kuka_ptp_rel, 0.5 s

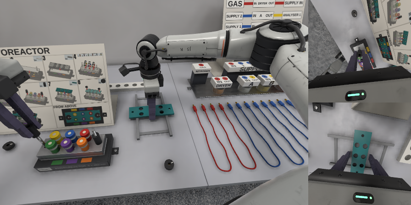R joints 98 35 -105 83 -82 81 -25, 530 -200 25, -1 0 -100, 95 -31 0, 75. L joints 107 35 -94 92 -77 95 -68, 487 161 146, 1 0 -100, 82 -58 1, 18. Torso joints 253. Base. Head -25 43. Camera 145 -35 448, 67 -31 -68, -42 -91 0

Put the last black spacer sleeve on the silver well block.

R: PTP_REL {A1 0.00, A2 0.06, A3 -0.01, A4 0.08, A5 -0.02, A6 -0.03, A7 0.02}
L: PTP_REL {A1 -4.83, A2 0.85, A3 -2.06, A4 2.41, A5 -4.24, A6 -4.90, A7 0.99}
L: GRIP(0.0)
